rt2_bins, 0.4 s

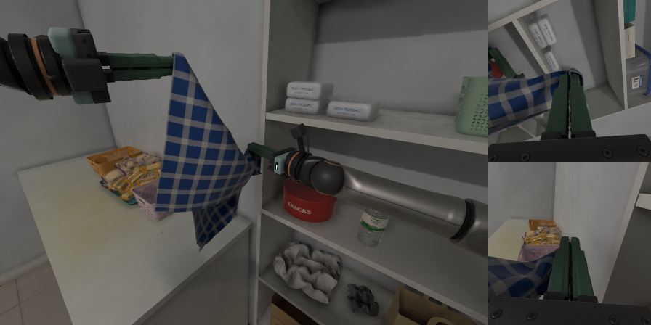R 662 -81 1146, 84 55 1, 55 -84 2, 2. L 492 70 1345, 49 -87 3, -25 -10 96, 2. Head -5 24. Camera 132 -8 1336, 91 -8 -41, -9 -100 0

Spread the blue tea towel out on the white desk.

0 94 146 66 131 125 165 241 156 109 179 120 173 131 239 128 128
